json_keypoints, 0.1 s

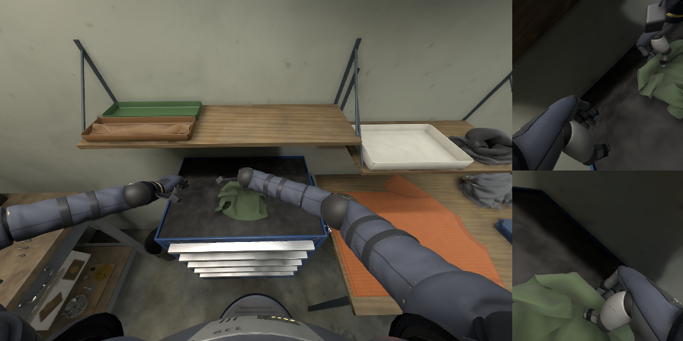R 620 58 982, 4 1 -100, 99 11 4, 13, tips 21 23 125, 22 54 127, 2 49 127, -12 48 122, -28 50 110. L 526 307 1052, 14 -3 -99, -97 19 -15, 38, tips 15 -21 124, 21 -73 125, 4 -73 125, -13 -73 121, -28 -75 109. Base. Head 0 49. Camera 128 1 1645, 66 0 -75, 0 -100 0
{"right": {"points": [615.4, 57.6, 1102.1, 603.8, 56.4, 981.6, 637.0, 60.1, 982.9], "thumb": [20.7, 23.2, 125.2], "index": [21.6, 53.8, 126.7], "middle": [1.5, 49.4, 126.7], "ring": [-12.3, 47.9, 122.2], "little": [-28.0, 50.0, 109.8]}, "left": {"points": [508.4, 310.9, 1170.6, 497.6, 312.8, 1047.7, 553.5, 302.0, 1056.0], "thumb": [15.4, -20.6, 124.1], "index": [20.7, -72.9, 125.5], "middle": [3.8, -73.3, 125.1], "ring": [-12.7, -73.2, 121.2], "little": [-27.7, -75.4, 109.2]}, "base": [0.0, 0.0, 0.000], "head": [0.001, 0.849]}

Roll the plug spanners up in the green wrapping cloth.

{"right": {"points": [615.6, 57.9, 1102.0, 610.3, 57.3, 981.7, 630.6, 59.5, 982.5], "thumb": [19.5, 63.3, 110.2], "index": [18.8, 30.7, 116.6], "middle": [4.5, 37.9, 120.6], "ring": [-12.1, 47.0, 121.8], "little": [-27.1, 49.9, 109.1]}, "left": {"points": [508.8, 310.5, 1170.8, 497.9, 312.4, 1047.9, 553.8, 301.7, 1056.2], "thumb": [15.3, -19.9, 124.2], "middle": [3.9, -72.8, 124.8], "little": [-27.9, -75.5, 109.1]}, "head": [0.001, 0.848]}
